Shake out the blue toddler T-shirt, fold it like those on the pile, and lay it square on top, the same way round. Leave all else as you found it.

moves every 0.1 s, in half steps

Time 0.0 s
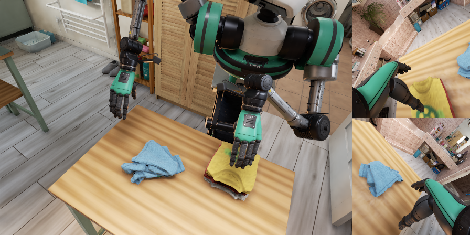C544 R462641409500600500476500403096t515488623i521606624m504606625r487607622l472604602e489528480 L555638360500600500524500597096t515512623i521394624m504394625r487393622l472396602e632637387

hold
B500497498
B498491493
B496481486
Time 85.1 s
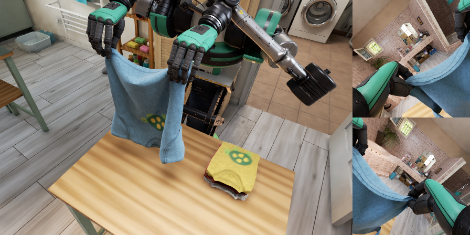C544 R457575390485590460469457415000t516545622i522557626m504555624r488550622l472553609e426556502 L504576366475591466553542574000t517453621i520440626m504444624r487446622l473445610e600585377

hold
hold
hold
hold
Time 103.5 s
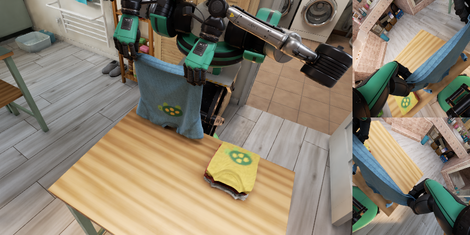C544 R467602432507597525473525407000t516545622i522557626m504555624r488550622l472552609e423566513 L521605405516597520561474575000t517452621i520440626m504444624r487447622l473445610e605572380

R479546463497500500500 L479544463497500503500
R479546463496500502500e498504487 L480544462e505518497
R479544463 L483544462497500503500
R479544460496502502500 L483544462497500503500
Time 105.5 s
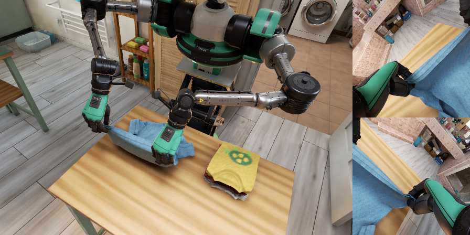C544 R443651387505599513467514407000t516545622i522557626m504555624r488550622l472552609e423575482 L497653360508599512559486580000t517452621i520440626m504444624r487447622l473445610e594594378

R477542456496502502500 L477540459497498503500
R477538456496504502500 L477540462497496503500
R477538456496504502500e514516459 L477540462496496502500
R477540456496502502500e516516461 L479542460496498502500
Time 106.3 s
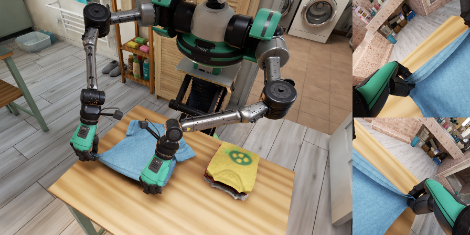C544 R433669369503600509464510407000t516545622i522557626m504555624r488550622l472552609e430585465 L489670343505599509556490582000t517452621i520440626m504444624r487447622l473445610e581602380

R484532470 L484530470
R485526474499502502500 L484524473497498500500
R488524477 L487524478
R489522480497504500500 L489518480499498502500
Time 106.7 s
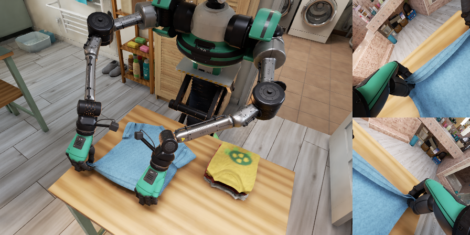C544 R430675363503600509463509408000t516545622i522557626m504555624r488550622l472552609e433590459 L485676337505600508555490583000t517452621i520440626m504444624r487447622l473445610e575605382

R490522481 L492514482499498502500
R490516484 L492512485499498502500
R493512486 L492512488500498500500
R494506492 L497508492500498500500
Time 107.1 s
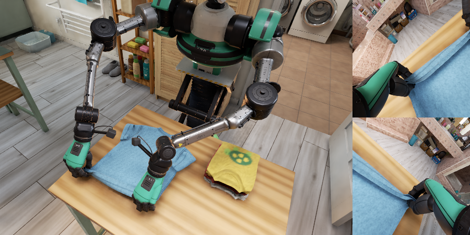C544 R428678359503600508462509408000t516545622i522557626m504555624r488550622l472552609e436594456 L484679334505600508554491584000t517452621i520440626m504444624r487447622l473445610e571607383

hold
hold
hold
hold
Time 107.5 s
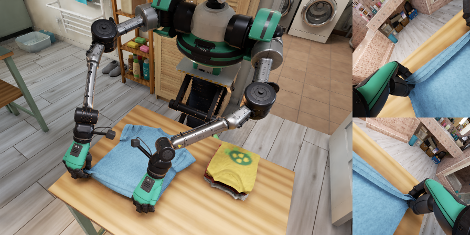C544 R428679359503600508462508408000t516545622i522557626m504555624r488550622l472552609e437594456 L483679333505600508554491584000t517452621i520440626m504444624r487447622l473445610e570607383

hold
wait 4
R498500496499502502500 L498500496497500503500
R495500490496500502500t501512494i498487495m500496498r500501500l500502500 L495498493495500503500t500491496i500513496m500502499r500498500l499499500
R494500489495500503500t500498500i498498498m500503500r499508500l500508500 L495498490495500503500t499506501i501503498m500496500r500492500l500494500
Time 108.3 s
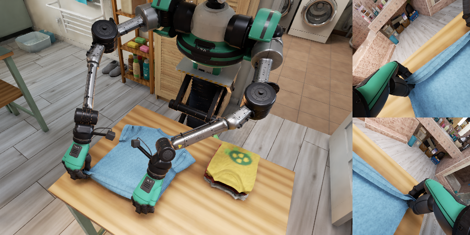C544 R427679358503600506462507408000t516545622i522557626m504555624r488551622l472552609e437595455 L483679332503600506554494584000t517452621i520440626m504444624r487447622l473445610e571607383

R494500489492500503500t499492502i499501499m500503501r500508500l501506500 L494498489495500503500t498512503i501501499m500496501l500493500e496494499
R494500489492500503500t499484503i499508500m500509501r500513500l500509500e503498497 L495498488495500503500t498520504i500494500m500490502r500489500l499489500
R494500489493500502500t500488503i500505500m500505501r500505500l500506500e505498494 L496498489493500505500t498515503i500496500m500496501r500496500l500495500
R495498488495500503500t500488501i500508500m500508500r500508500l500510500 L496500489493500505500t499513502i500492501m500492501r500493500l500492500
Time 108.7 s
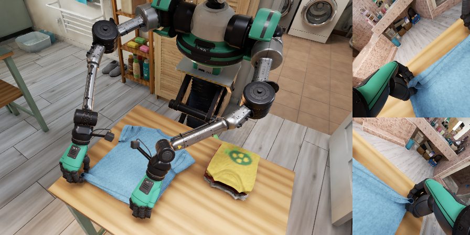C544 R426679355501600501461501408016t515531625i521562625m504562625r487562622l472562609e438595454 L482679330500600501554499584019t515470624i521437625m504436625r487437622l472435610e570607383

R498502490495500503500t500498500i500501500m500501500r500502500l500504500 L496502489495500503500t500502500i500499500m500499500r500498500l500498500
R495500490493500502500t500494500i500506500m500506500r500507500l500508500 L494500489495500503500t500505500i500494500m500494500r500493500l500493500
R494500489493500502500t500491500i500510500m500510500r500510500l500511500 L494498489493500505500t500509500i500490500m500490500r500490500l500490500
R492498485492500503500t500485500i500515500m500515500r500512500l500513500 L492498485493500505500t500515500i500485500m500485500r500488500l500486499
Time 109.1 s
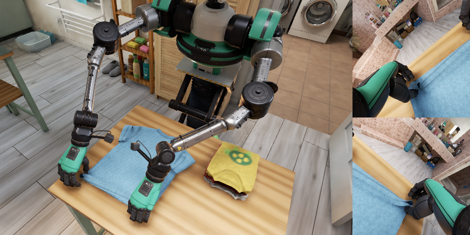C544 R425680353499600497461496408033t515523625i521571625m504571625r487571622l472574609e439596454 L480679327498600497554504584035t515478625i521428625m504428625r487428622l472425610e569607384

R490498481490500505500t500486500i500514500m500514500r500513500l500514500 L491496477492500506500t500513500i500487500m500487500r500488500l501489499
R490498481490500505500r500510500 L490496475489500506500r500492500l500493500
R492498482489500504500 L490496475489500506500l500496500
R489496482488500505500 L490496475489500506500
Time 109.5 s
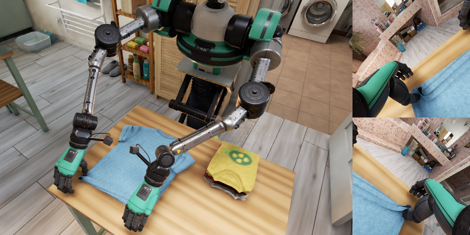C544 R423679348496599489462489408055t515512625i521582625m504582625r487583622l472585609e440597453 L478679322494599491554511583056t515488625i521418625m504418625r487418622l472416609e567608385

R486498483490500505500 L490496475492500506500
R491500489495500503500 L493498486495500503500
hold
L500498500
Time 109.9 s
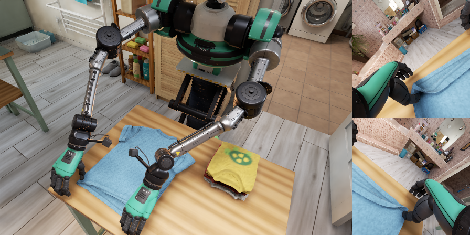C544 R421679346494599486462485409056t515512625i521582625m504582625r487583622l472585609e441599452 L477678319492599487554515583056t515489625i521418625m504417625r487418622l472415609e565609386

R500498500
hold
hold
hold
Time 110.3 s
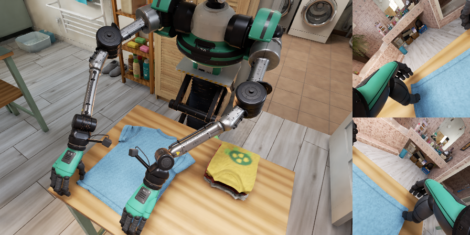C544 R421679346494599486462485409056t515512625i521582625m504582625r487583622l472585609e441599452 L477678319492599487554515583056t515489625i521418625m504417625r487418622l472415609e565609386

hold
hold
R498482509496494502500 L504482514497506503500
R493466515493488502500 L506466526496512505500
R491454519493484502500 L509454532493516505500
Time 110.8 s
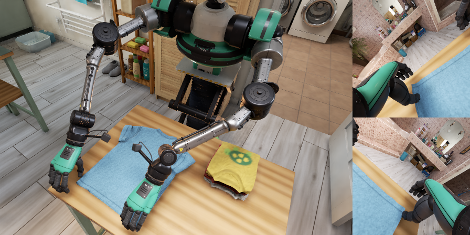C544 R420675348494598483467481407056t515512625i521582625m504582625r487583622l472585609e438596455 L477674322489598486558518580056t515489625i521418625m504417625r487418622l472415609e570607384

R496456520493480502500r500499500 L505456536493520505500t500499500m500501500l500501500
R499472528493474505500e467472538 L504472554496524507500e555486482
R502492534491468508500e470480540 L498488575498530509500t500498500r500501500
R507504538491464508500e476484537 L496500587498532509500t500499500i500501500m500501500
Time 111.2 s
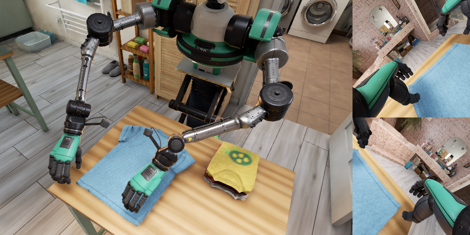C544 R420670353493597476487475404056t515511625i521582625m504582625r487582622l472585609e431592462 L477669334481597484570524567054t515487625i521418625m504418625r487418622l472416609e582605380

R508504536491466508500t500502500i500499500l500499500e481484531 L495502583498532509500l500501500
R506502529492472506500t500501500m500499500e484502531 L495502570499528507500t500495500i500503500m500502500
R506504524493478505500e483532538 L497502556499522507500t500499500i500501500m500501500
R506504518496480505500 L496502547500520506500
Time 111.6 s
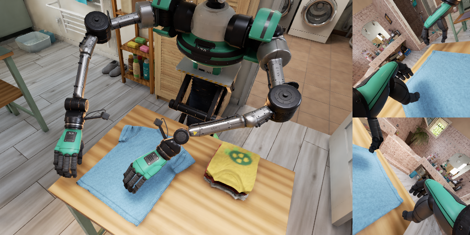C544 R421671359494595469506470405054t515512625i521581625m504581625r487582622l472584609e428592469 L476669348474596487580529553050t515485625i521420625m504420625r487418622l473417609e588606380

R504504522495478506500r500499500 L496504550500520506500i500501500m500501500r500501500l500501500
R504500530493472508500 L497500564499526507500
R503500537491466508500 L501502578498530509500r500502500
R503500537489464509500t500501500 L500502585496532510500t500499500
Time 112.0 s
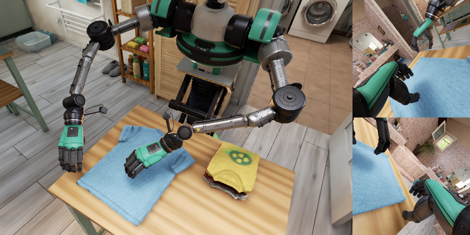C544 R422671364497593464526466410054t515512625i521581625m504581625r487581622l472584609e426605480 L475669362467594491586534537050t515486625i521421625m504420625r487420622l473418609e593608381

R503502537489464509500i500499500l501499500 L499502587496534510500m500501500l500501500
R505500534489464509500l501500500 L493502587496534510500t501494499i500503500m500502499
R505500534489462509500t500501500r500499500l500499500 L495504585498534509500t500499500i500501500m500501500r500502500l500502500
R504500535491462511500m500499500 L496504584498534509500t500494500i500503500m500502500l500501500
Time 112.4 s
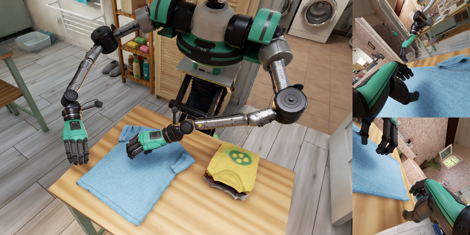C544 R423671371500590456551462423053t515513625i521580625m504581625r487581622l473583609e427613487 L474670380459591497590541514046t515483624i521422625m504422625r487421622l473419609e596610381

R504500535491464511500i500499500 L497502580498534509500t500501500i500501500m500501500l500501500
R504502535491464508500t500505500i500497500m500498500 L496502578499532510500m500501500l500501500
R505504534491464508500t500501500i500499500m500499500r500499500l500499500e502506504 L494502580499534510500t500502500m500501500r500501499
R505504534491464508500e500502500 L497504582496534510500l500501500
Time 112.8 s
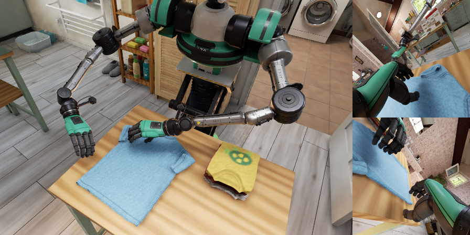C544 R424672378506587451571462441049t515516625i521579625m504580625r487580622l472582609e428616489 L473671397453588506588547492045t515483624i521423625m504423625r487423622l473420609e594609381

R504504530492468509500 L498502572498530509500r500501500
R501502517496480505500 L502502544499518504500
hold
R501500498 L502500501
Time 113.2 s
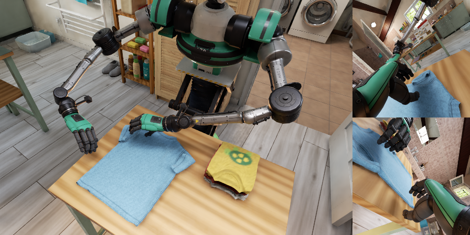C544 R424672381510586449579462451050t515515625i521579625m504580625r487580622l472582609e428616489 L473671404451587510585550482045t515483624i521423625m504424625r488423622l473421609e592608381

hold
hold
L484500512500500494500t500499500i500501500m500501500r500501500l500501500
L469502526498502487500t500496500i500502500r500502500l500502500
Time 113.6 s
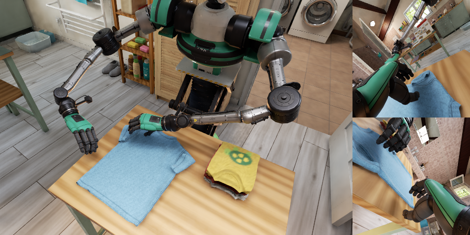C544 R425672381510586450578462451050t515515625i521579625m504580625r487580622l472582609e428616489 L471671406454588510586548482044t515483624i521424625m504424625r488424622l473421609e591608380

L460504534496502483500t501488498i500506499m500503499l500502500
L461506533496502483500t500498500i500501500m500501500r500502500l500503500
L461508533496502483500t500494499i500504500m500503500l500502500
L463506531496502483500t499503501i500500501m500501501r500502500l500502500
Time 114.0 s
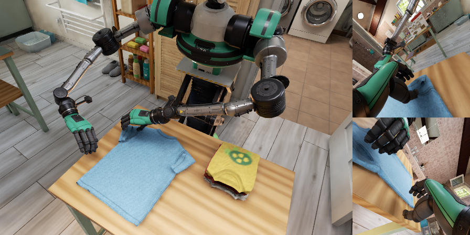C544 R424672381510586450578462451050t515515625i521579625m504580625r487580622l472582609e428616489 L463673413465593509591536479034t515476624i521428625m504426625r488426622l473424609e576601380

L462506528496502483500t500499500i500501500m500500501
L464506527495502485500t500503501m500501500e422448520
L477510517496502489500t500502500e446468517
L491514508e479496509
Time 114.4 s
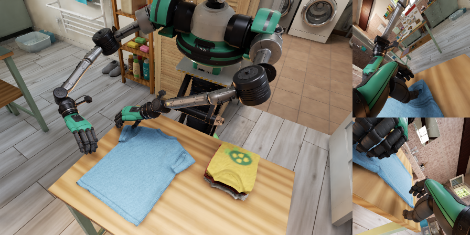C544 R424672381510586450578462451050t515515625i521579625m504580625r487580622l472582609e428616489 L457675417474596507594527477036t515478624i521428625m504427625r488427622l472425609e562593383

L500518500500500500500e497516503
L498518499
L497516500
L496516505
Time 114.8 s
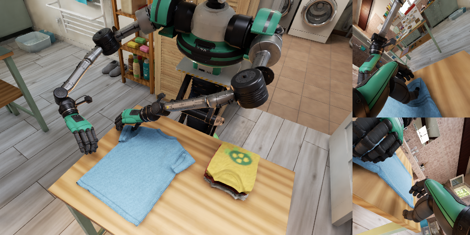C544 R424672381510586450578462451050t515515625i521579625m504580625r487580622l472582609e428616489 L457679417474596507593527477036t515479624i521428625m504428625r488427622l472425609e561596384

hold
hold
L503500500
hold
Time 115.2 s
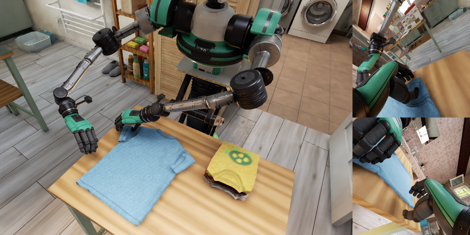C544 R424672381510586450578462451050t515515625i521579625m504580625r487580622l472582609e428616489 L457680417473596507593527477036t515479624i521428625m504428625r488427622l472425609e561597385

hold
hold
L497500503499500492500
L495502503496500483500
L495504503494500479500
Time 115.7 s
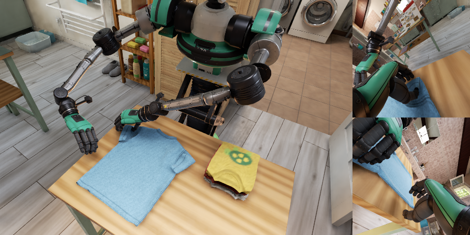C544 R425672381510586450578462451050t515515625i521579625m504580625r487580622l472582609e428616489 L457680417479597506595522477036t515479624i521428625m504428625r488427622l472425609e556592386

L496506502494500479500t500498500i500502500m500503500r500503500l500503500
L498502499t500496500i500501500m500501500r500506500l500506500
Lt501490498i500505499m500503499
L503500497500500503500t500497500i500503500m500503500r500503500l500503500e516520488
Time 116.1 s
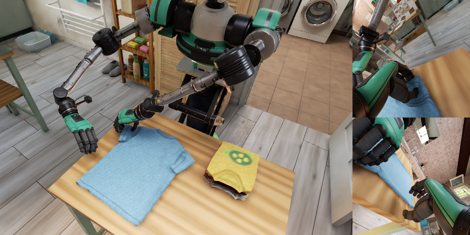C544 R424672381510586450578462451050t515515625i521579625m504580625r487580622l472582609e428616489 L456681417488599504596513476030t515475624i521430625m504430625r488432622l472430609e547582391

Lt500495499i500503500m500502500r500503500l500503500
L501502498500500503500t501488497i500506499m500504499
L500500500499500504500t502477493i500512497m500507498r500503500l500503500
L500500500502500504500m500507498r500503500l500503500
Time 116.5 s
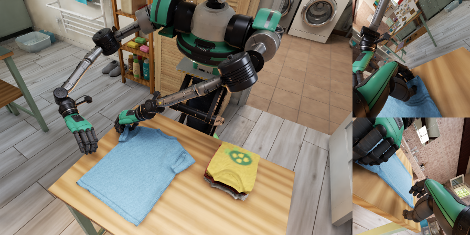C544 R424672381510586450578462451050t515515625i521579625m504580625r487580622l472582609e428616489 L456681417485599504596515476011t516462621i521437624m504434624r488435622l472433609e551586389

L500500500502500504500i500508498m500506499r500503500l500504500
Lt501493498i500507499m500505500r500504500l500504500
L502500501500500503500m500504500r500504500l500504500
L502500501502500504500t501492497i499508498m500504500r500504500l500503500
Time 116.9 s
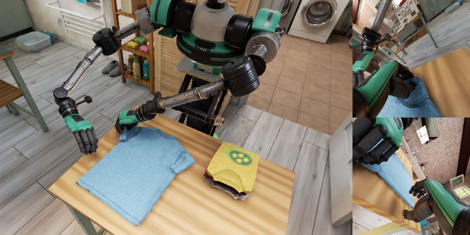C544 R424672381510586450578462451050t515515625i521579625m504580625r487580622l472582609e428616489 L456681417483598504596517476000t517455619i521441624m504441623r488439622l472437609e552589388

L504500501502500504500t501490496i499509497m500504499r500504500l500504500
L503500500502500504500t501489496i499510497m500504499
L500500500500500503500r500503500l500503500
L500502500500500503500t501489495i500511496m500503499
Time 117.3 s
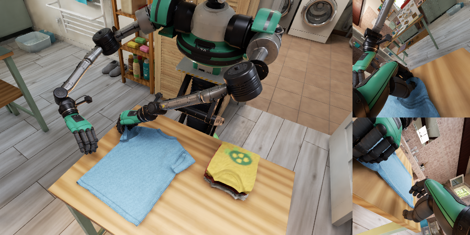C544 R424672381510586450578462451050t515515625i521579625m504580625r487580622l472582609e428616489 L457681417481598505595520477000t517454620i521441624m504443623r488443622l472441609e555592387

Lt501488495i500512496m500504499r500502500l500502500
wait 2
Lt501487495i499513496m501504499r500502500l500502500
hold
L500498500t501487494
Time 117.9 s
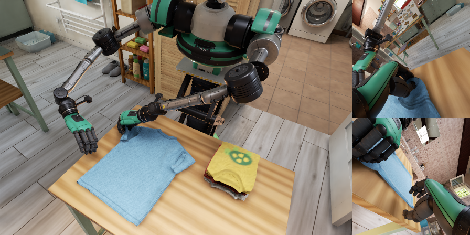C544 R424672381510586450578462451050t515515625i521579625m504580625r487580622l472582609e428616489 L457681417480598505595521477000t517454621i522441625m504445624r488447622l472444609e556593386

L503490500t501486493i498514495m500505498r500501500l500502500
L504484498500502503500t501485493i498515495r500501500
L505480497m500505498
L505478494500502503500t501485493
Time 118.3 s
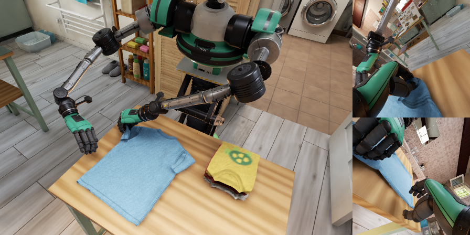C544 R424672381510586450578462451050t515515625i521579625m504580625r487580622l472582609e428616489 L457678416479598506595522476000t517455621i521441626m504445624r488447622l472446609e557591385

L504476495t501484493m500505498r500501500
L505478497502504501500i500515494l500501500
L505478497502504501500
L505480497m501505498r500501500
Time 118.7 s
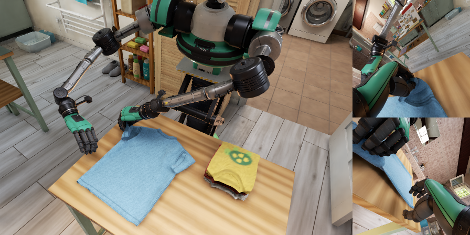C544 R424672381510586450578462451050t515515625i521579625m504580625r487580622l472582609e428616489 L458674416477597507594524474000t517454622i522441626m503446624r488448622l472447609e558586385

L503486497i498516494m501505498
hold
hold
Lt501483492
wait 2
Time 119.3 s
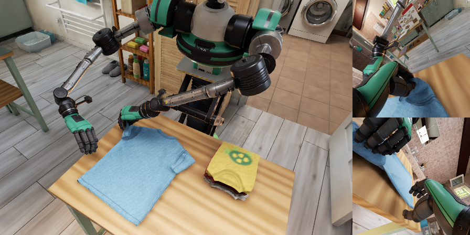C544 R424672381510586450578462451050t515515625i521579625m504580625r487580622l472582609e428616489 L458673415478597507594523474000t517454622i520441626m504447624r488449622l472447609e558584385

hold
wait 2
L502500501500500503500
hold
L501500498500500500500
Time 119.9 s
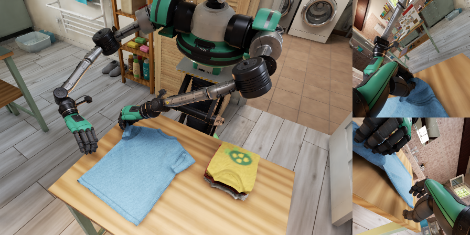C544 R424672381510586450578462451050t515515625i521579625m504580625r487580622l472582609e428616489 L459673415476597507593525474000t517454622i520441626m504447624r488449622l472447609e559586384

hold
hold
hold
hold
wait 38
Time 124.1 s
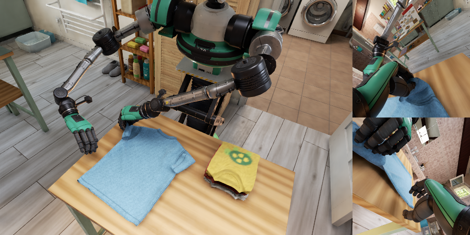C544 R424672381510586450578462451050t515515625i521579625m504580625r487580622l472582609e428616489 L459673415477597507594524474000t517454622i520441626m504447624r488449622l472447609e559585384

R502502501 L508486497502504501500
R502506501 L515474492500508503500
R502508501 L517466486500510503500
R502508501 L519466487502510501500
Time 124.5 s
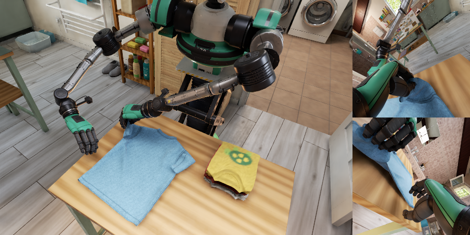C544 R425673381510586450578462451050t515515625i521579625m504580625r487580622l472582609e428617489 L461669414476597508592526470000t517454622i520441626m504447624r488449622l472447609e560579384

R502508501 L517466486502510501500
R502508501 L515466486502510501500
R503508500 L513466485502510501500
R503506500 L513468488502510501500
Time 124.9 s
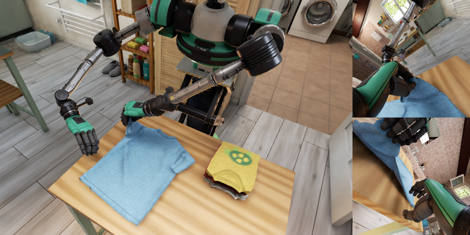C544 R425675381510586450578462451050t515515625i521579625m504580625r487580622l472582609e429617488 L464661411475596511589527464000t517454622i520441626m504447624r488449622l472447609e559567386

R501504498 L509480492
hold
R500500500
Le504504495
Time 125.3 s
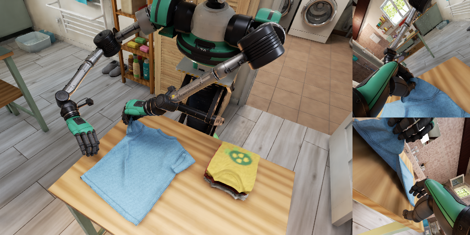C544 R425676381510586450578462451050t515515625i521579625m504580625r487580622l472582609e429618488 L465659410475596512588528462000t517454622i520441626m504447624r488449622l472447609e559564387

hold
hold
hold
hold
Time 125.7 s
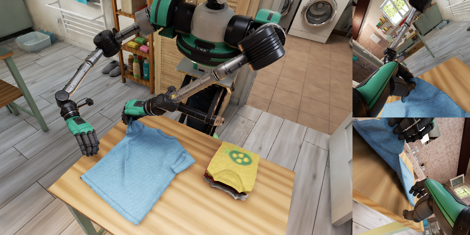C544 R425676381510586450578462451050t515515625i521579625m504580625r487580622l472582609e429618488 L465659410475596512588528462000t517454622i520441626m504447624r488449622l472447609e560564387

hold
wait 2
R520500499498504496500m500499500
R541502496495506490500r500499500l500499500
R552506495495508488500t500505500i500498500
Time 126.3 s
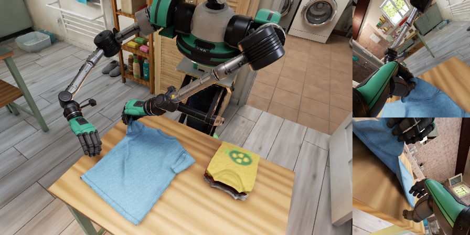C544 R429676381511585448576459450050t515515625i521579625m504579625r487580622l472581609e429619490 L465659410475596512588528462000t517454622i520441626m504447624r488449622l472447609e560565387

R551506494495508488500t500502500m500498500r500498500
R551506494495508488500t500505500i500497500l500499500e507512514
R549508495495506488500t500499500i500499500e507510514
R545506494497504492500
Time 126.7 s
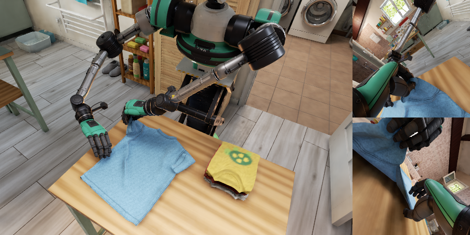C544 R439677379516582445569451447044t515518625i521577625m504577625r488578622l472580609e430622493 L465659410475596512588528462000t517454622i520441626m504447624r488449622l472447609e560564387

R538504490
R533500486
R533502486
R533500486
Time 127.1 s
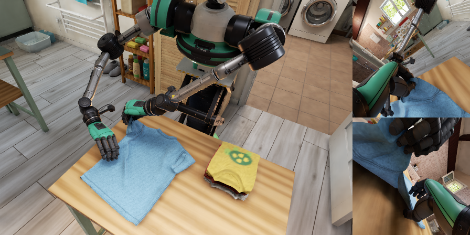C544 R447678377517581444568450447046t515517625i521577625m504577625r488578622l472580609e431624493 L465659410475596512588528462000t517454622i520441626m504447624r488449622l472447609e560564387

R534498485
R534498485
R530500484
R513500485
